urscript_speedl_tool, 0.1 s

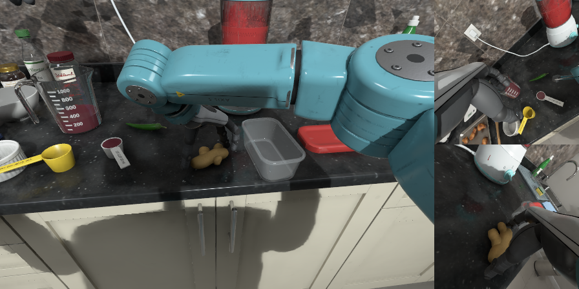R -17 297 375, 0 100 0, 80 0 60, 96, tips 15 -13 123, 21 101 126, 4 106 125. L -255 11 319, 0 100 0, 11 0 -99, 60, tips 15 -10 124, 21 -84 126, 4 -84 125. Camera 1221, 0 59 81, 100 0 0

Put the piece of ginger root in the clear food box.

speedl(in_tool([0.001, 0.002, 0.006, 0.00, 0.00, 0.00]), a=5) # right
rq_move(0) # right
set_thumb([0.000, 0.000, 0.000]) # right
set_index([0.000, 0.000, 0.000]) # right
set_middle([0.000, 0.000, 0.000]) # right
speedl(in_tool([0.000, 0.000, 0.000, 0.00, 0.00, 0.00]), a=5) # left
rq_move(97) # left
set_thumb([0.000, 0.000, 0.000]) # left
set_index([0.000, 0.000, 0.000]) # left
set_middle([0.000, 0.000, 0.000]) # left
